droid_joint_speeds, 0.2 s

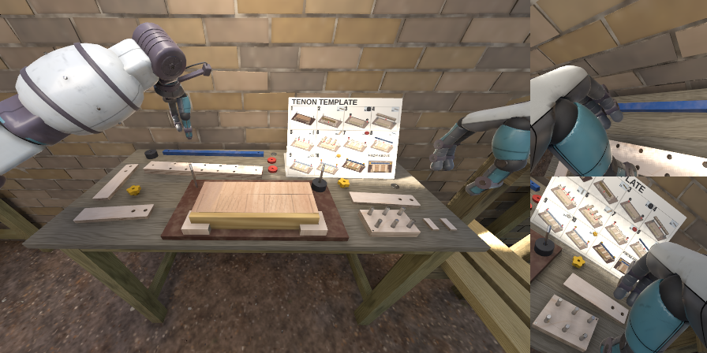R joints 130 80 -69 129 81 -81 42, 612 -331 214, 0 0 -100, 99 14 0, 59, tips 22 18 153, 30 97 154, 5 98 154. L joints 118 55 -62 102 52 -105 74, 809 379 186, 0 -1 -100, -76 -65 1, 62, tips 21 -17 153, 30 -99 155, 6 -99 154. Torso joints 282. Camera 263 13 426, 79 12 -60, 15 -99 0

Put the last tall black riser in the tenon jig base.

[0.00, 0.00, 0.00, 0.00, 0.01, 0.00, 0.00, 0.50, 0.000, 0.000, 0.000, 0.000, 0.000, 0.000, 0.000, 0.000, 0.000, 0.03, 0.11, -0.04, -0.29, -0.07, 0.04, -0.05, 0.48, 0.000, 0.000, 0.000, 0.000, 0.000, 0.000, 0.000, 0.000, 0.000, -0.003]
